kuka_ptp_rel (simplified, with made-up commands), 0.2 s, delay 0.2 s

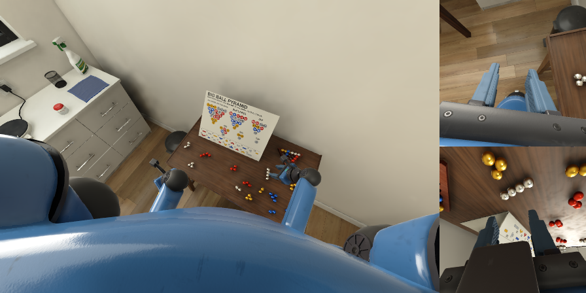R joints 21 -13 108 27 -82 101, 418 -238 96, 37 34 -87, -82 56 -12, 47. L joints -15 -33 136 -37 -98 -124, 268 304 190, 19 57 -80, 77 -59 -25, 40. Torso joints 796. Base. Head 9 62. Camera 94 10 903, 47 7 -88, 15 -99 0

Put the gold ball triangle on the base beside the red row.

R: PTP_REL {A1 -10.39, A2 -2.67, A3 2.74, A4 -7.55, A5 -1.96, A6 4.55}
L: PTP_REL {A1 0.00, A2 0.05, A3 -0.03, A4 0.00, A5 -0.03, A6 -0.02}
